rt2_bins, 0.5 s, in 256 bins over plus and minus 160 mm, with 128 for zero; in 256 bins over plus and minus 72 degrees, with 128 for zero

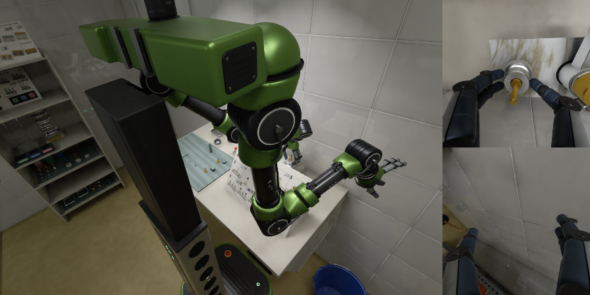R 539 -437 294, 78 -37 -50, 51 -9 86, 126, tips 0 -75 146, 12 74 147, -12 74 147. L 597 -13 105, -2 -10 -100, 13 99 -10, 42, tips 0 31 145, 12 -28 147, -12 -28 147. Base. Camera -224 -471 939, 48 63 -61, 73 -67 -12

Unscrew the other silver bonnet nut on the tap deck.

0 128 128 128 128 128 128 0 128 128 128 128 128 128 128 128 128 128 127 128 128 127 28 159 128 128 128 128 128 128 128 128 128 128 128 128
